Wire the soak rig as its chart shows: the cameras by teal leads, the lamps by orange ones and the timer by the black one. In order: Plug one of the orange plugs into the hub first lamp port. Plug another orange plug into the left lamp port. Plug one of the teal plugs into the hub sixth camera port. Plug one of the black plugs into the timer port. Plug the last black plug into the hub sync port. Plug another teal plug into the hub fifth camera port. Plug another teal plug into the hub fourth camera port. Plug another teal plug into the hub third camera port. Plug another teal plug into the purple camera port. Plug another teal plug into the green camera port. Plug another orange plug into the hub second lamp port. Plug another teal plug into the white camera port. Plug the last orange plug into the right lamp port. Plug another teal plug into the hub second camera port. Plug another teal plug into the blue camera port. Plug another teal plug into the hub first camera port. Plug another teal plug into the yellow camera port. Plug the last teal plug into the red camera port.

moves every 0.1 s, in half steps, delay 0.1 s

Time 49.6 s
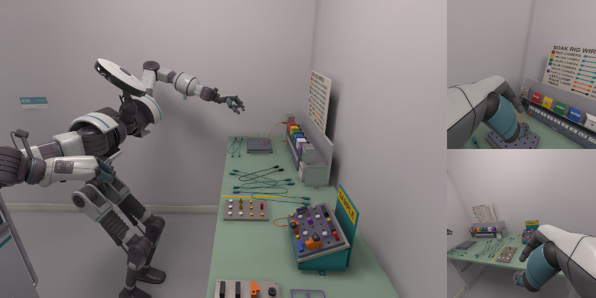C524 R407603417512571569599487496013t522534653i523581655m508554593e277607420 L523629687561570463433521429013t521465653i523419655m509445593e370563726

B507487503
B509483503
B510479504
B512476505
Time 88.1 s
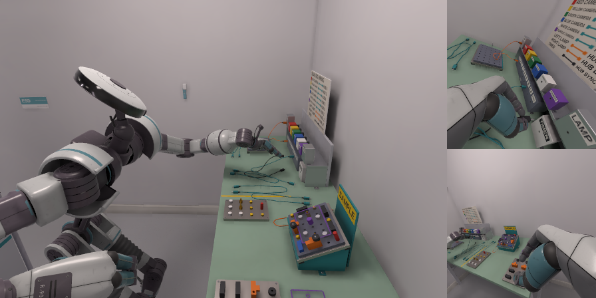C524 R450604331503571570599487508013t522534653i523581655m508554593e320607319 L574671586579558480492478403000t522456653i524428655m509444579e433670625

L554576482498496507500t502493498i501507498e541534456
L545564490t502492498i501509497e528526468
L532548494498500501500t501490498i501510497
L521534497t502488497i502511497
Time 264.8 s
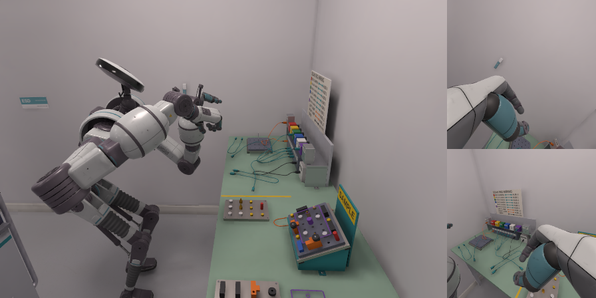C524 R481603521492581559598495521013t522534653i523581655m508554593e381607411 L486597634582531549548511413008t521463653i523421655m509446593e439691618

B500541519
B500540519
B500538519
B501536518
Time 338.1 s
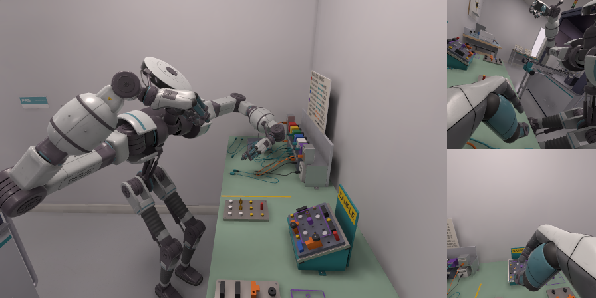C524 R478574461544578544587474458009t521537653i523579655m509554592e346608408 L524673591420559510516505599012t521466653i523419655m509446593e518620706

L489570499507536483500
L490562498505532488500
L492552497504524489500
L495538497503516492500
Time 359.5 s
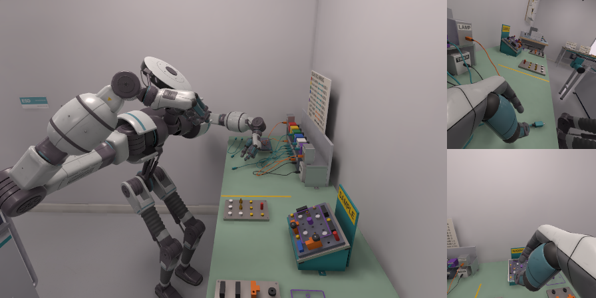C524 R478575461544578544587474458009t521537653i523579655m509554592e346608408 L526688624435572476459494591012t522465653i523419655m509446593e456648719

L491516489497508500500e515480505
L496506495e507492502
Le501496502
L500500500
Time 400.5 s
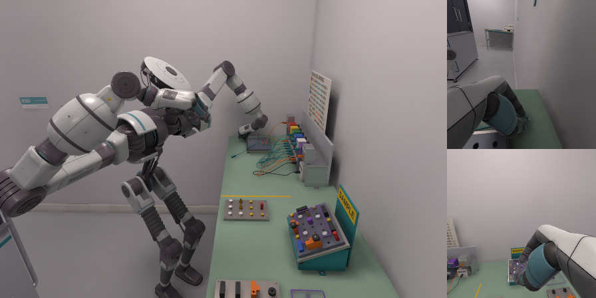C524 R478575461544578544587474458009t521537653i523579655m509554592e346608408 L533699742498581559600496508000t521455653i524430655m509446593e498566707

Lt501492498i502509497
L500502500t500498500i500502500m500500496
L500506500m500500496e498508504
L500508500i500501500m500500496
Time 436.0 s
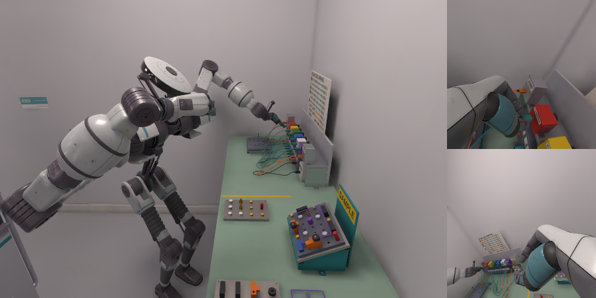C524 R481568465516548586598484490009t521537653i523579655m509554592e357619404 L599662699575566492498490401000t523457654i524428656m509444579e471565714

hold
L503502500
L504504502
L505506503
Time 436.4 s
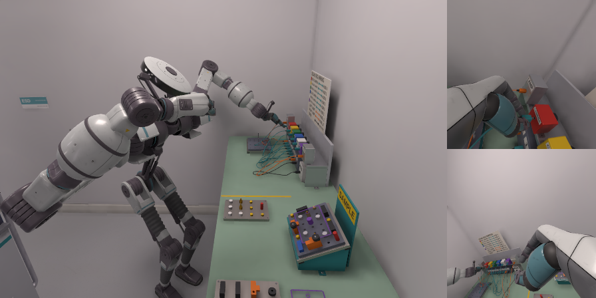C524 R481568465516548586598484490009t521537653i523579655m509554592e357619404 L599662699575565492498489401000t523457654i524428656m509444579e471565714

L505506503
L507506502
L507506502
L506504500502498499500
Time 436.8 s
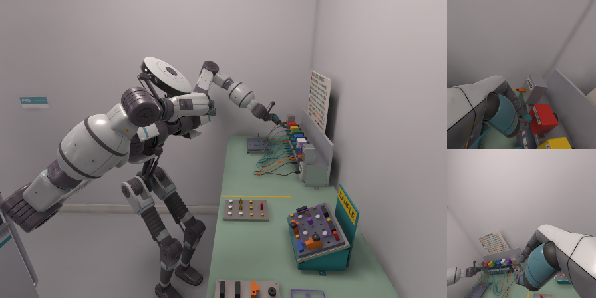C524 R481568465516548586598484490009t521537653i523579655m509554592e357619404 L601663699575565492498489401000t523457654i524428656m509444579e472566714

L504502499
L504500499i502509497
Lt501490497i502510497
Lt501489497i502512496
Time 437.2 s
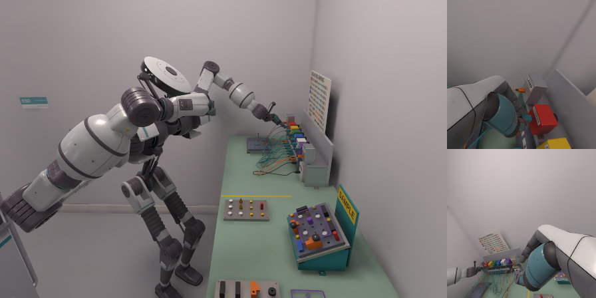C524 R481568465516548586598484490009t521537653i523579655m509554592e357619404 L601663699576565493499490400000t523457654i524428655m509444579e473567715

Lt501487496i501513496m500500499
Lt502486496i502514495
Lt503479493i504521492
L506502498t503477492i504523491
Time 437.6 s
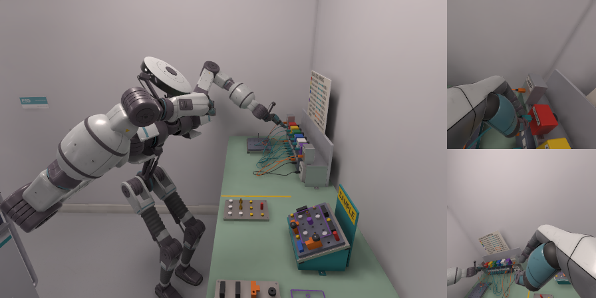C524 R481568465516548586598484490009t521537653i523579655m509554592e357619404 L601663699576565493499490400000t522456653i524428655m509444579e473567715

L509502498
L512502495i503523491
L512502495
L510502494t504477492
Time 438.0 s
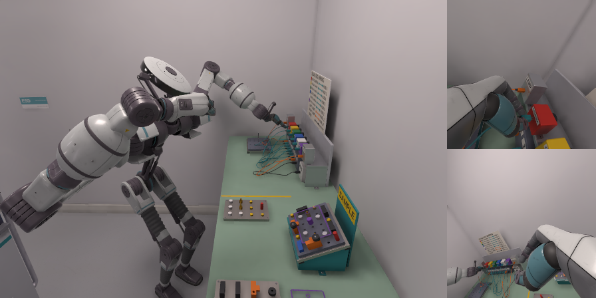C524 R481568465516548586598484490009t521537653i523579655m509554592e357619404 L602663699576565493499490400000t522455653i524429655m509444579e474567715

L510504494
L510506496
L511506498
L511504501
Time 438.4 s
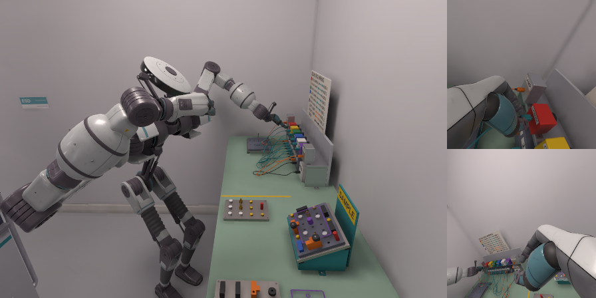C524 R480568465516548586598484491009t521537653i523579655m509554592e357619404 L602664699576565493499490400000t522455653i524428655m509444579e475567715

L513500499
L513500497
L513502494
L515506492
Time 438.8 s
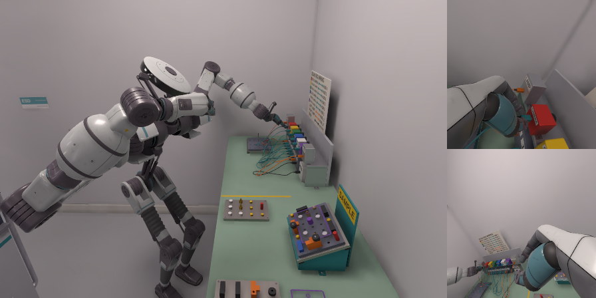C524 R480568465516548586598484490009t521537653i523579655m509554592e357619404 L603663699576565493499490400000t521455653i524428655m509444579e475567714

hold
L513506494
hold
hold
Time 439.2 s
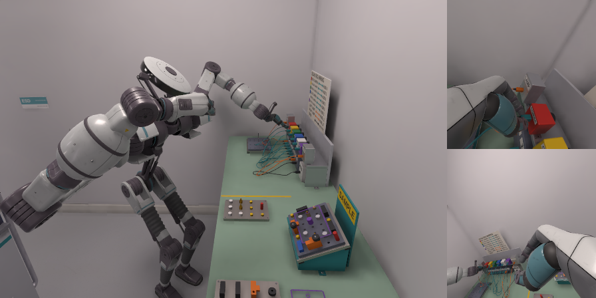C524 R481568465516548586598484490009t521537653i523579655m509554592e357619404 L604664699576565493499490400000t522455653i524428655m509444579e475568714

hold
L506502498t504483494i503518493
L503500500t501494498i501506498
Lt500501500i500499500
hold
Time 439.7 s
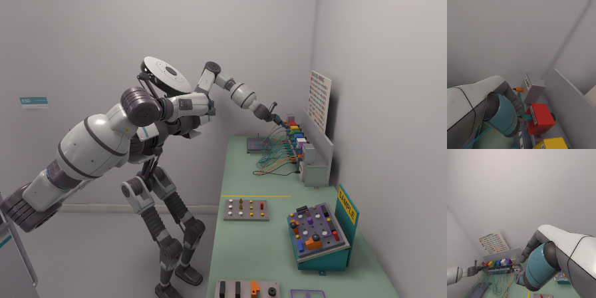C524 R481568465516548586598484490009t521537653i523579655m509554592e357619404 L604664699576565493499490400000t522455653i524428655m509444579e475567714

Lt500501500
Lt500501500i500500499
Lt501503500i500498500
Lt500507500i499494500m500502503
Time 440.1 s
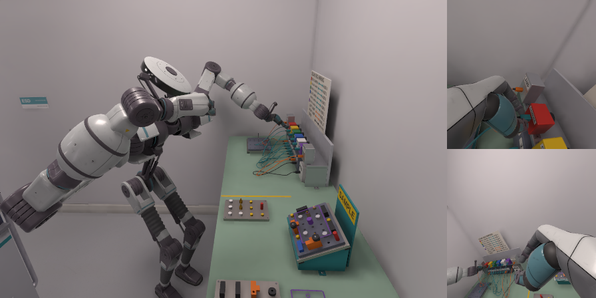C524 R481568465516548586598484490009t521537653i523579655m509554592e357619404 L604664699576565493499490400002t521457653i524426656m509444579e475567714

Li499493500m500500505
Lt500503500i500496500m500501510
Li500500499
L493496501t500499500m499499505
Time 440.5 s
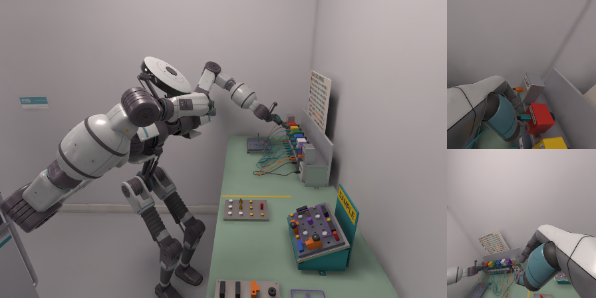C524 R481568465516548586598484490009t521537653i523579655m509554592e357619404 L604664699576565493499490400011t521464653i523419655m509445584e475567714

L484488503m499500503
L470476505m500500503
L457464506m500500503e445474498
L442462506501498502500t500504500i500496500m500500502
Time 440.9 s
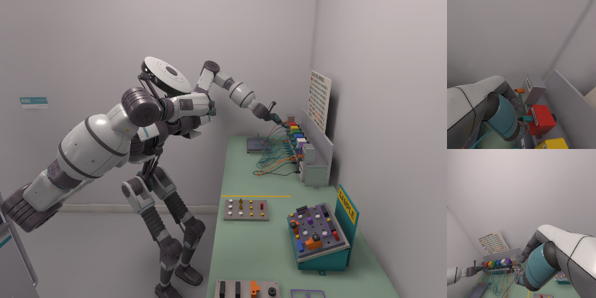C524 R481568465516548586598484490009t521537653i523579655m509554592e357619404 L601661699576565493499490400009t522463653i523421654m508445590e472565714

L427466511505492503500t500508500i499493500m500500502
L414470514511486506500t500511500i499490500
L407470515515480508500t500509500i499491500
L407470515518474511500
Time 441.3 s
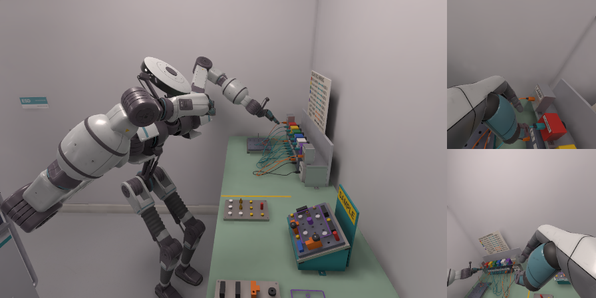C524 R481568465516548586598484490009t521537653i523579655m509554592e357619404 L587654701575566499504494400019t521469653i523415654m509445593e460558712

L411472517519470513500e487456477
L422474518520470517500e503462479
L431478518520470517500
L444482518517472517500
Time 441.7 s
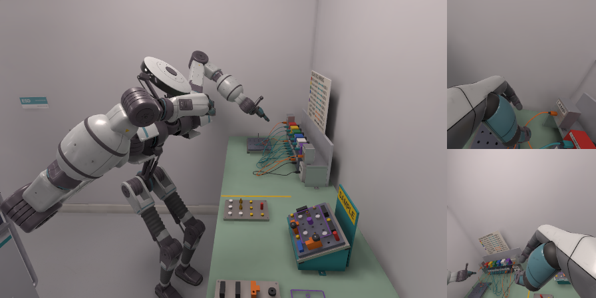C524 R481568465516548586598484491009t521537653i523579655m509554592e357619404 L568648705567571521523507403027t521474653i522409654m509445593e455549707

L457486514515474514500
L470490511509480511500
L480494507507486508500
L488496505504492505500
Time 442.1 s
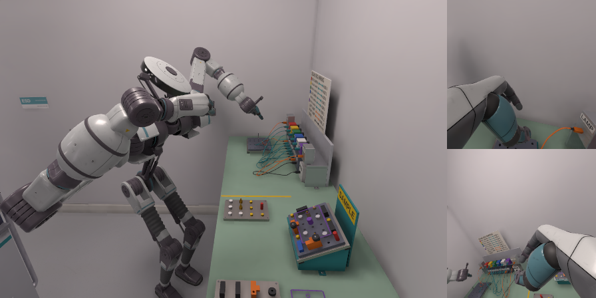C524 R481568465516548586598484490009t521537653i523579655m509554592e357619404 L559645708557574537536519409027t521475653i522409654m509445593e459544704

L496500501503496503500
hold
hold
hold
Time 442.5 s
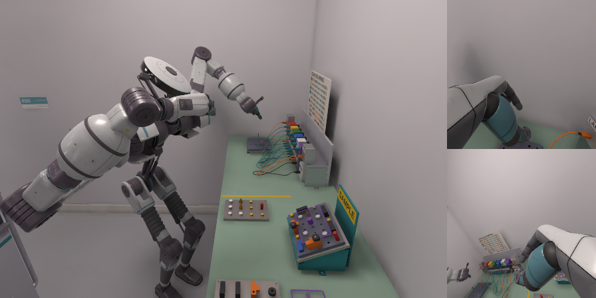C524 R481568465516548586598484490009t521537653i523579655m509554592e357619404 L556645709553574542540522411027t521475653i522409654m509445593e461543703

hold
hold
hold
hold
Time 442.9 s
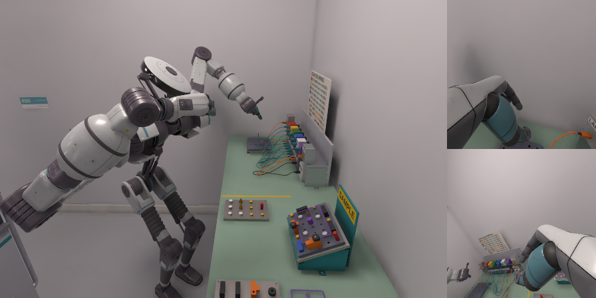C524 R481568465516548586598484490009t521537653i523579655m509554592e357619404 L556645709552574542540522411027t521475653i522409654m509445593e461543703

hold
hold
hold
hold
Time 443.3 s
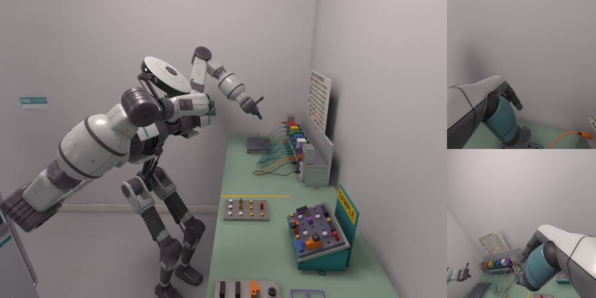C524 R481568465516548586598484490009t521537653i523579655m509554592e357619404 L556645709552574542540522411027t521475653i522409654m509445593e461543703

done
